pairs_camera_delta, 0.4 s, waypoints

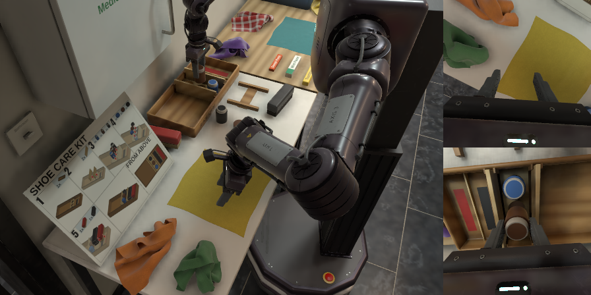R -87 -296 1503, 0 67 74, -41 68 -61, 43. L -1 125 1083, -35 63 70, 2 -74 67, 59. Base. Camera 1781, 0 -67 -74

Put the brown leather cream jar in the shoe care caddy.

R: position x=+1 y=+18 z=+22 rotation rx=+0.1 ry=-0.1 rz=+0.1 grip=-4 | L: position x=+0 y=+0 z=+0 rotation rx=+0.1 ry=+0.0 rz=+0.0 | base forward=+0 left=+0 turn_left=+0.0
